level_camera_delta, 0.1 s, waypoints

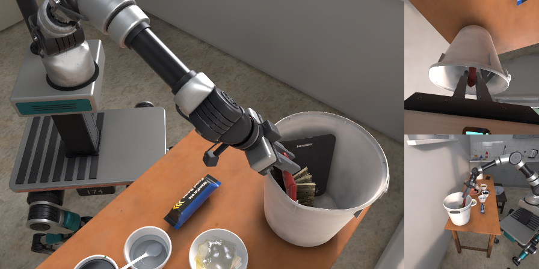R 194 692 486, 64 76 15, -23 0 97, 22. Camera 951, 0 77 64, 100 1 0

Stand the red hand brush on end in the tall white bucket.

R499514500500500500478
